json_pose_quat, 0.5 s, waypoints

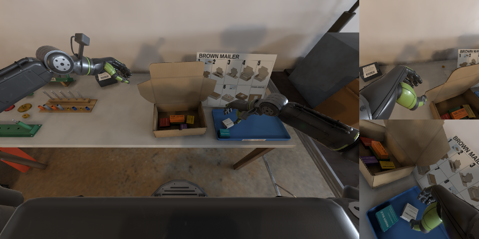R 470 -268 781, 0 0 -100, 89 45 0, 54, tips 15 12 124, 21 81 125, 4 81 125, -12 82 122, -27 84 109. L 548 227 970, 5 -64 -77, -100 -8 0, 33, tips 15 -23 124, 21 -70 126, 4 -70 125, -12 -70 122, -28 -72 109. Base. Head 0 55. Camera 93 0 1300, 57 0 -82, 0 -100 0
{"right": {"position": [0.470, -0.268, 0.781], "rotation": [0.001, -0.525, -0.851, -0.002], "gripper": 0.054, "thumb": [0.015, 0.012, 0.124], "index": [0.021, 0.081, 0.125], "middle": [0.004, 0.081, 0.125], "ring": [-0.012, 0.082, 0.122], "little": [-0.027, 0.084, 0.109]}, "left": {"position": [0.548, 0.227, 0.970], "rotation": [0.232, 0.692, -0.636, 0.251], "gripper": 0.033, "thumb": [0.015, -0.023, 0.124], "index": [0.021, -0.070, 0.126], "middle": [0.004, -0.070, 0.125], "ring": [-0.012, -0.070, 0.122], "little": [-0.028, -0.072, 0.109]}, "base": [0.000, 0.000, 0.000], "head": [0.001, 0.960]}

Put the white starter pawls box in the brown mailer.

{"right": {"position": [0.470, -0.271, 0.725], "rotation": [0.000, -0.523, -0.852, -0.001], "thumb": [0.016, 0.013, 0.124], "index": [0.021, 0.082, 0.125]}, "left": {"position": [0.548, 0.228, 0.969], "gripper": 0.032, "thumb": [0.016, -0.022, 0.124], "ring": [-0.012, -0.070, 0.121], "little": [-0.028, -0.073, 0.109]}, "head": [0.000, 0.959]}
